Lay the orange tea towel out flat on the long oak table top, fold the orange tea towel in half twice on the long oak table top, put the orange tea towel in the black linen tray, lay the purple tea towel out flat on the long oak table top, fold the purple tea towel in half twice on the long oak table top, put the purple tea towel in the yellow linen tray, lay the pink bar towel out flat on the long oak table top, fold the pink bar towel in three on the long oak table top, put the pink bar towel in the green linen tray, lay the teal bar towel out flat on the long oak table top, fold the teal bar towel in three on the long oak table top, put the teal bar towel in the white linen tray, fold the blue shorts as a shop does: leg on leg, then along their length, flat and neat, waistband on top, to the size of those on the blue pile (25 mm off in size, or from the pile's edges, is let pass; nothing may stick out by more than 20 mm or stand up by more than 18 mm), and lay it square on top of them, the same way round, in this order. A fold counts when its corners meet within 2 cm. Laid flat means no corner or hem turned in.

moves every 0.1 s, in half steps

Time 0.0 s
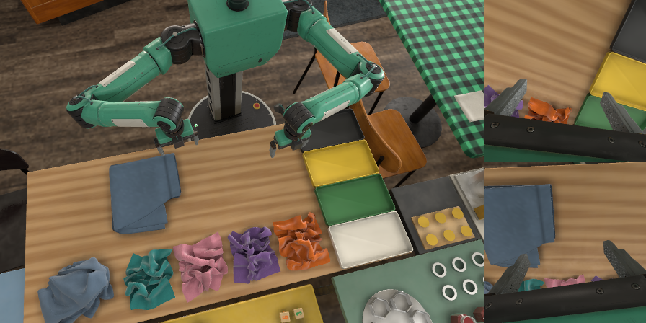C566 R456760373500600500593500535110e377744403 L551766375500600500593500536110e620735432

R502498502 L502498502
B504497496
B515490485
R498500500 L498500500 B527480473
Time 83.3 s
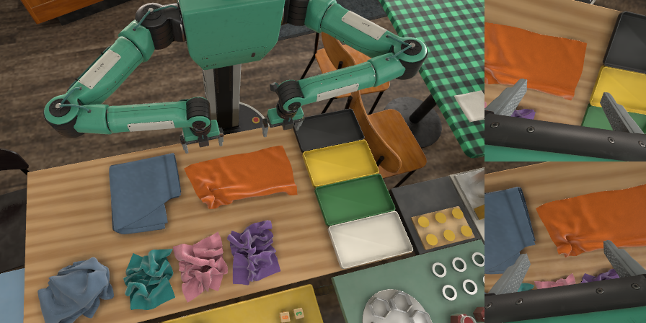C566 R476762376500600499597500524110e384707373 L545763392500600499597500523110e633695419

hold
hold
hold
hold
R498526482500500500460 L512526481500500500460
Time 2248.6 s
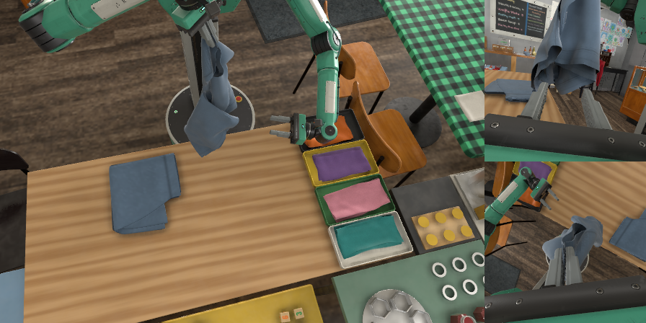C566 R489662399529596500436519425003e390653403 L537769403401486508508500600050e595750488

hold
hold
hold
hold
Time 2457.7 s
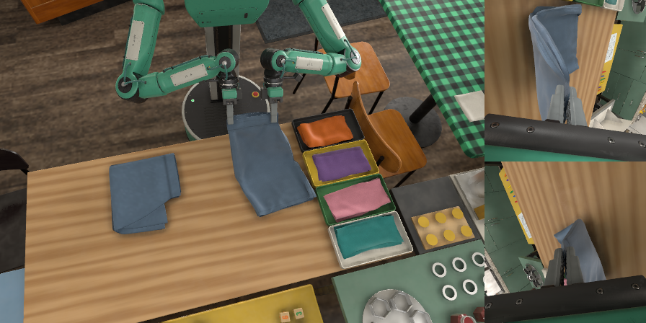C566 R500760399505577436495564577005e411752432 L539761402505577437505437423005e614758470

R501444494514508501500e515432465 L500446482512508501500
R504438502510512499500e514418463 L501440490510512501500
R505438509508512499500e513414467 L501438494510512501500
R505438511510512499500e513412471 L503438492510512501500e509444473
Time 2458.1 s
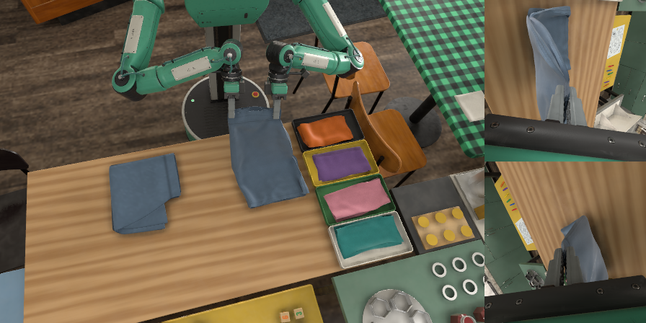C566 R501747399500582442501558582005e414736425 L539748399499582443499443418005e613750464

R503440510510514501500e513410475 L503440490510514499500e516430476
R503444510510512501500e512416481 L505444490508512499500e518432482
R501462506e505448490 L502462496e511456489
R500486504502502498500e500484498 L502484502502502500500
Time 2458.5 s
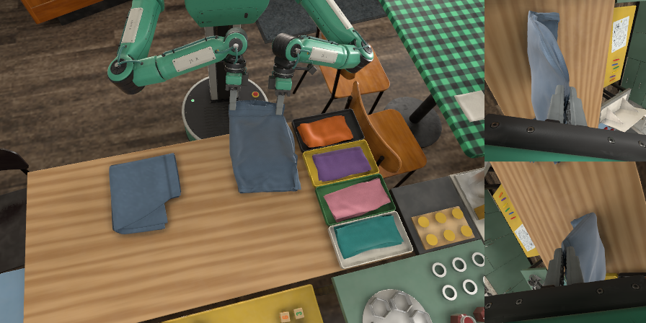C566 R502738400496585447506553584005e416720421 L541739397496585447493447416005e616737460

hold
L498498502
hold
hold
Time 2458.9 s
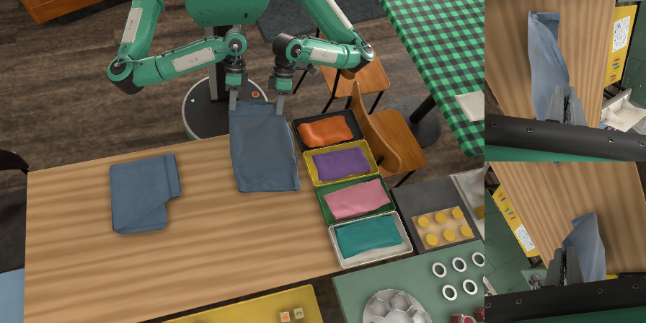C566 R501738400496585447507553584005e416720421 L541739397496585447493447415005e616737460

hold
L498496504
hold
hold
hold
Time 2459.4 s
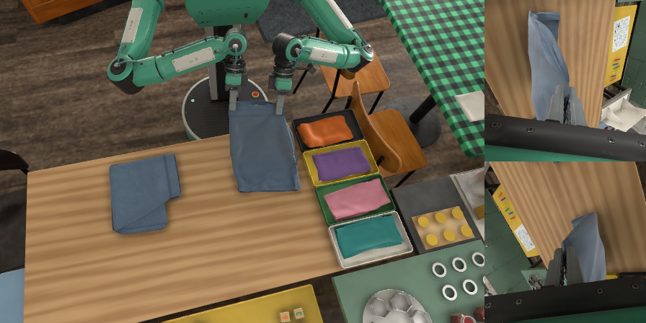C566 R502738400496585447507553584005e416720421 L540739397496585447493447415005e616737460

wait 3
R498494504 L500494504
R498484504e500488500 L500486504e500490498
R500472502e500474500 L498472502e498476500
R500460502e500462500 L498458502e498462500
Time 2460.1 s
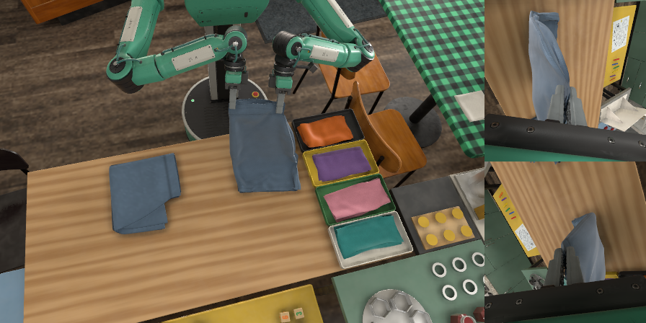C566 R502735400496585447507553584005e416717421 L540736397496585447493447415005e616734460

R498450504e502454500 L498448504e498454500
R498442504e502450498 L500442504e498450496
R498446502e502454498 L500446502e498454496
R500458502e502462500 L498458502e498462498
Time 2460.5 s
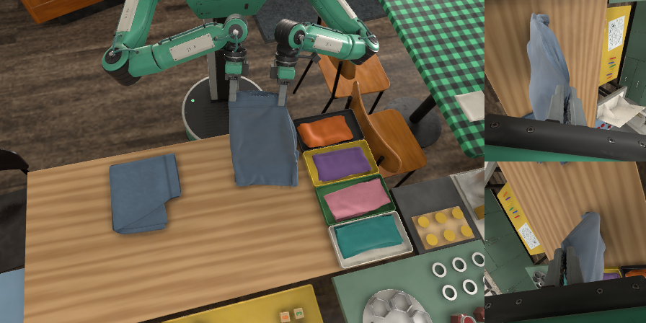C566 R501724400496585447507553584005e416707421 L541725397496585447493447415005e616724459

R500460502e500462500 L498460502e498462500
R498456504e500460500 L498458504e500460500
R498458504e500462500 L500458504e500462500
R498460504e500464500 L500460504e500464500
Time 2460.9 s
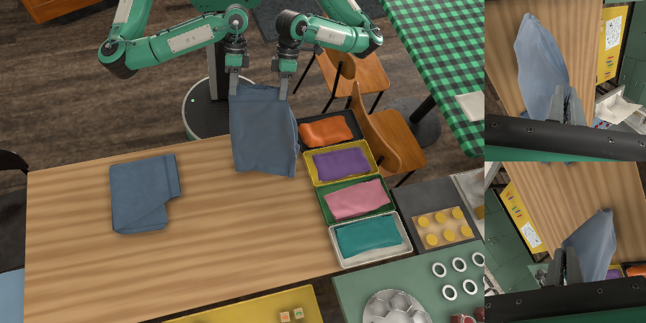C566 R501716400496585447507553584005e416698421 L540717397496585447493447415005e616716459

R500460502e500462500 L500458502e500462500
R500460502e500462500 L498460502e500460500
R498460502e500462500 L498460504e500462500
R498460504e500464500 L498458504e498464500
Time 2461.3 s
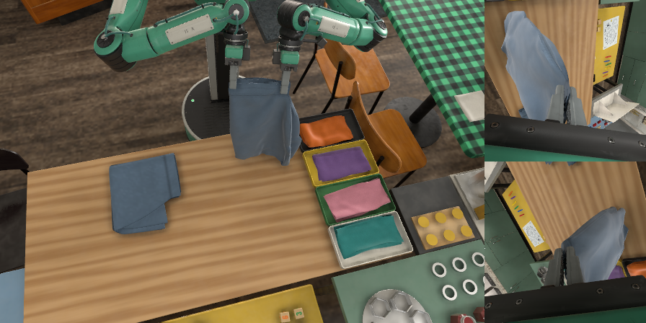C566 R502708400496585447507553584005e416690421 L540709397496585447493447415005e616707459

R498458504e500462500 L498458504e498462500
R500464504e500464500 L498464502e500462502
R498478504e498474502 L500476502e502474504
R498490502
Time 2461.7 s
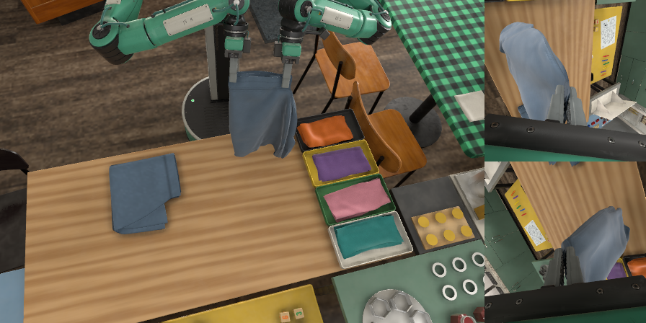C566 R501701400496585447507553584005e416682421 L540702397496585447493447415005e616700460

hold
hold
L498494504
hold
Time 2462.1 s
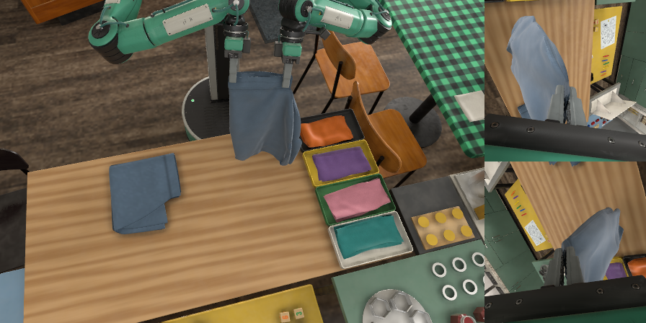C566 R501701400496585447507553584005e416682421 L541702397496585447493447415005e616700460

hold
hold
hold
hold
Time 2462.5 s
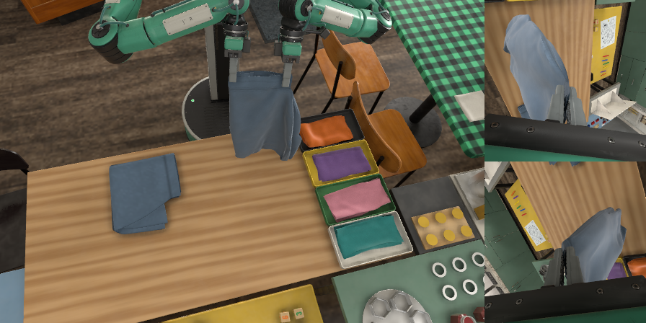C566 R501701400496585447507553584005e416682421 L540702397496585447493447415005e616700460

hold
hold
hold
hold
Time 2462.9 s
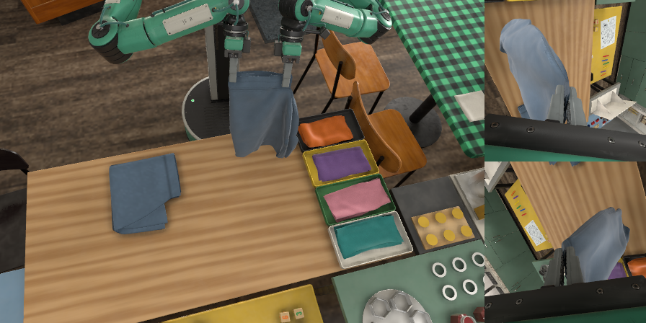C566 R501701400496585447507553584005e416682421 L540702397496585447493447415005e616700460

hold
hold
hold
hold
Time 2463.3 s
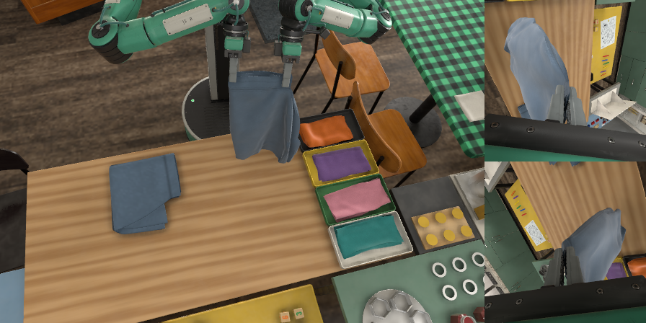C566 R501701400496585447507553584005e416682421 L540702397496585447493447415005e616700460

hold
hold
hold
hold
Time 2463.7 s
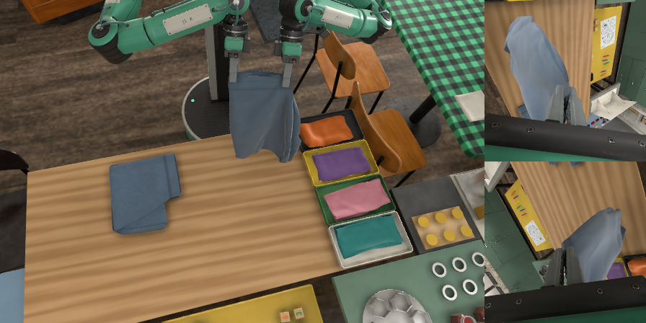C566 R501701400496585447507553584005e416682421 L540702397496585447493447415005e616700460

hold
hold
hold
hold
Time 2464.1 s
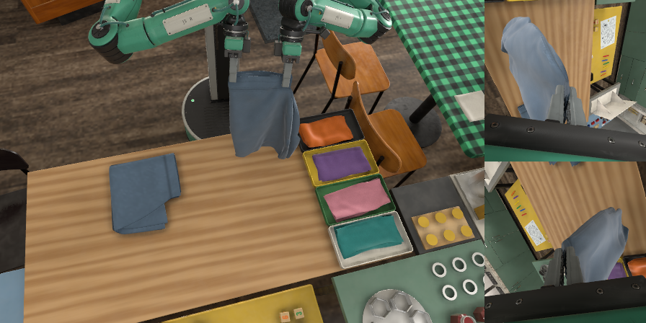C566 R501701400496585447507553584005e416682421 L540702397496585447493447415005e616700460

hold
hold
hold
hold
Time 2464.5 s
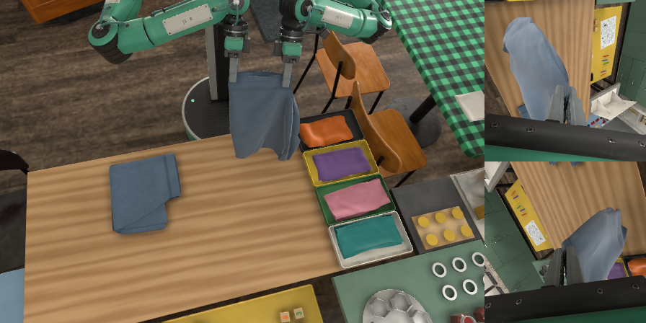C566 R501701400496585447507553584005e416682421 L540702397496585447493447415005e616700460

hold
hold
hold
hold
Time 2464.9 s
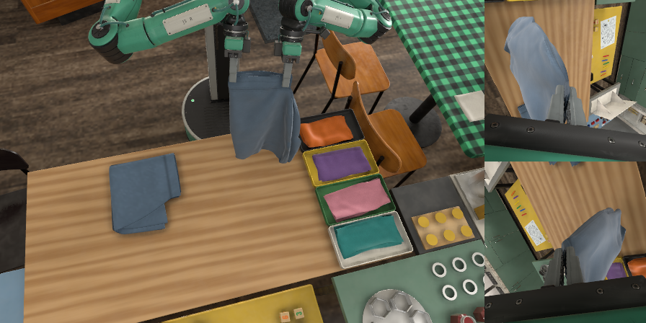C566 R501701400496585447507553584005e416682421 L540702397496585447493447415005e616700460

hold
hold
hold
hold
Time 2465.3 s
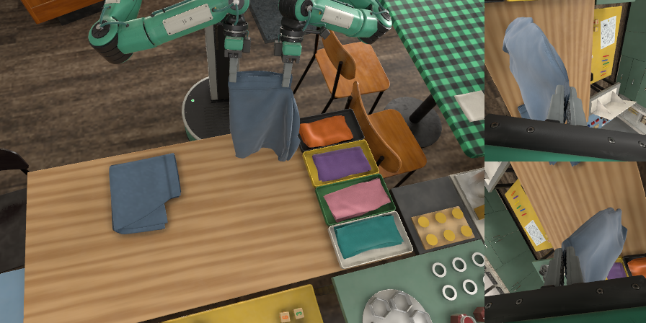C566 R501701400496585447507553584005e416682421 L540702397496585447493447415005e616700460

hold
hold
hold
hold
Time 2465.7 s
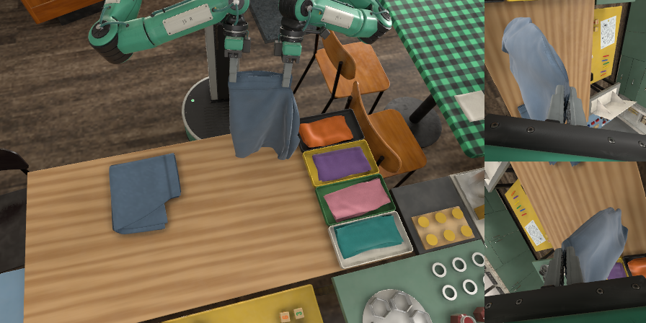C566 R501701400496585447507553584005e416682421 L540702397496585447493447415005e616700460

B501501499
B503502492
B508505482
B512508471
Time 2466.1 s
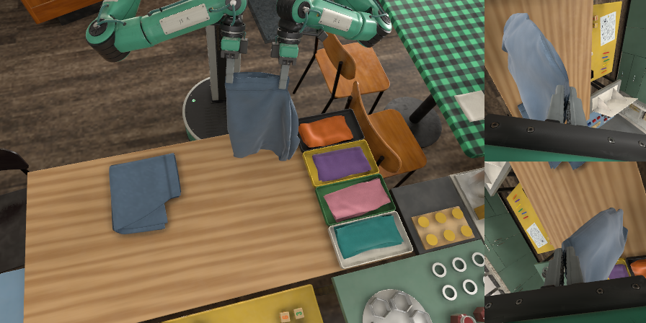C566 R498700398494585447510553584005e414682421 L537701394494585447490447416005e615700456

L498500498 B516511461
B520513452
B524515445
B527517437
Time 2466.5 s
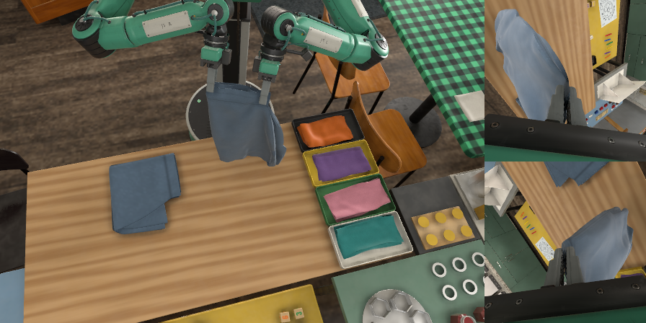C566 R483701390486585449522553582005e404682426 L521702380486585449478447418005e608700432

B530519430
B532520426
B534520423
B535520419
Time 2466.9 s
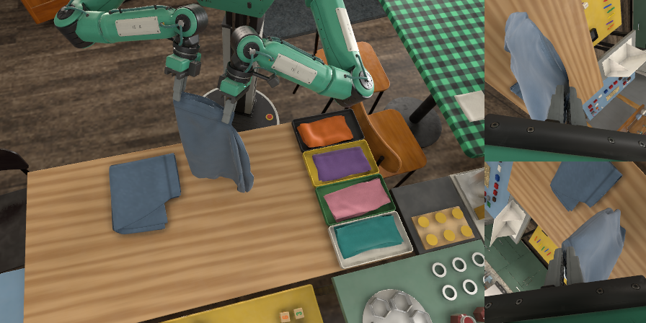C566 R458701383475585453540553575005e390682435 L493702364475585453460447425005e590700396

B535521418
B535521419
B534520421
B532519425
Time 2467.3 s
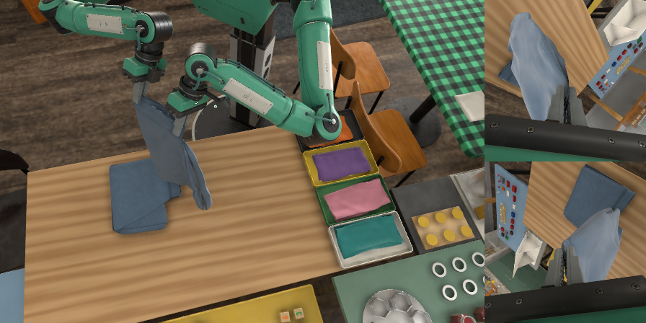C566 R431701381465585460557553563005e377682449 L460702355465585461443447437005e562700363

B530519429
B528518435
B525515442
B521513450
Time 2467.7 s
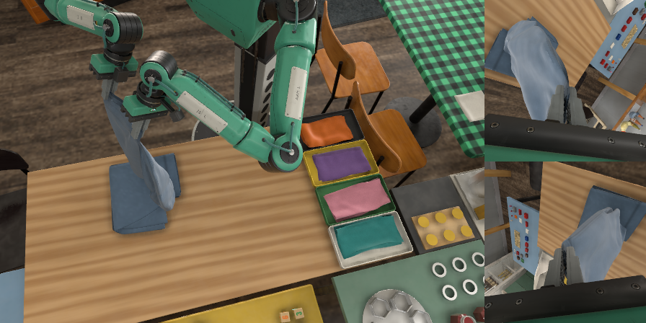C566 R410701385458585468567553551005e369682462 L433702354458585468432447449005e534700342

B517511459
B513509468
B509506478
B505503489
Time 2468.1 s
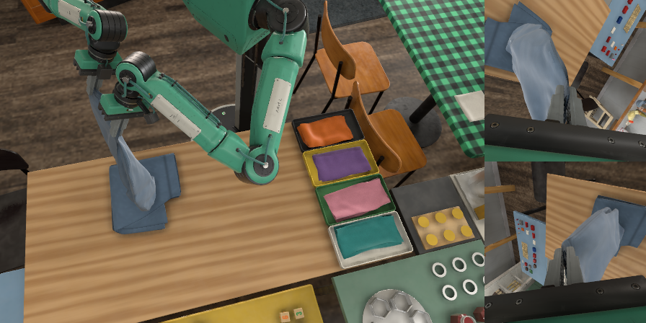C566 R400701388455585471572553545005e366682469 L421702355456585472428447455005e518700333

hold
hold
hold
hold
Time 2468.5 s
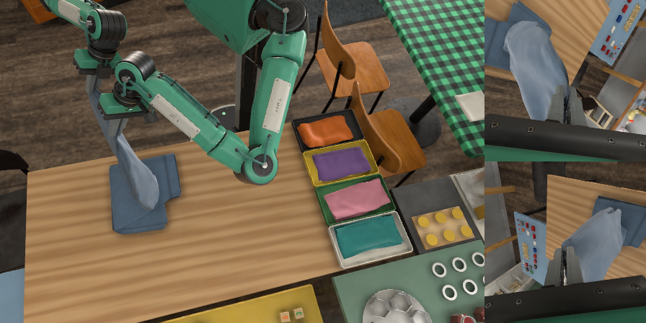C566 R400700388455585471572553545005e365682469 L421702355455585472428447455005e517700332

hold
hold
hold
hold
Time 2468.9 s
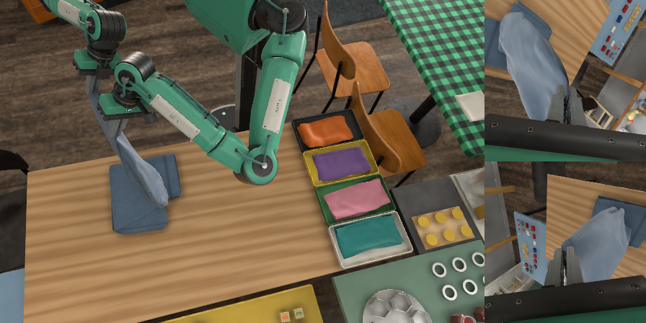C566 R400701388455585471572553545005e365682469 L421702355456585472428447455005e517700332

hold
hold
hold
hold
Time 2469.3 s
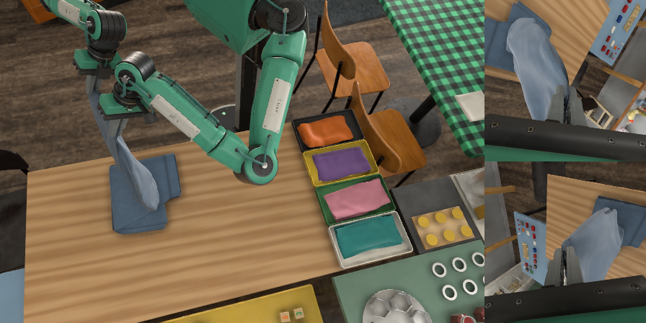C566 R400701388455585471572553545005e365682469 L421702355456585472428447455005e517700332

hold
hold
hold
hold
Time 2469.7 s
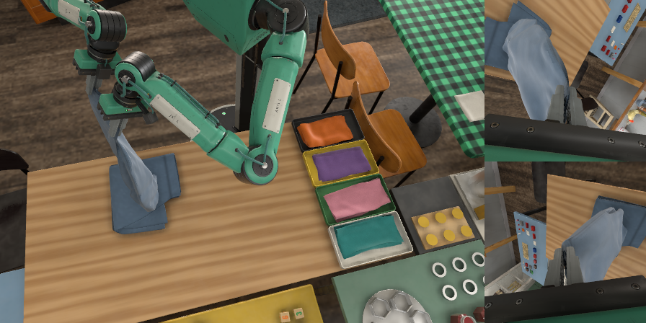C566 R400701388455585471572553545005e365682469 L421702355456585472428447455005e517700332

hold
hold
hold
hold
